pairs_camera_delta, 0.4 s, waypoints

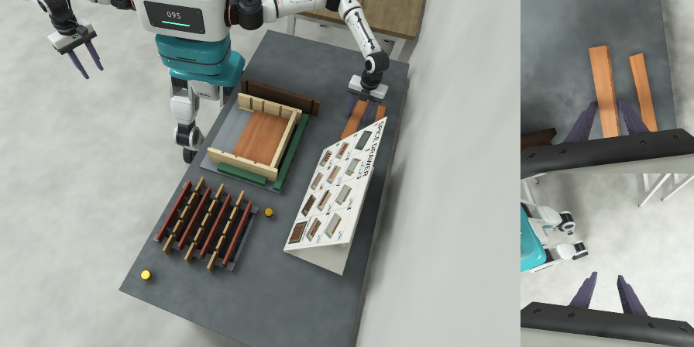R -597 -366 1166, 0 51 86, -68 63 -37, 47. L 382 -231 1295, 0 50 86, 89 39 -23, 55. Base. Camera 1021, 0 -51 -86

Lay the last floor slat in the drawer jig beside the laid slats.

R: position x=+0 y=+0 z=+0 | L: position x=+0 y=+5 z=+9 | base forward=+0 left=+0 turn_left=+0.0
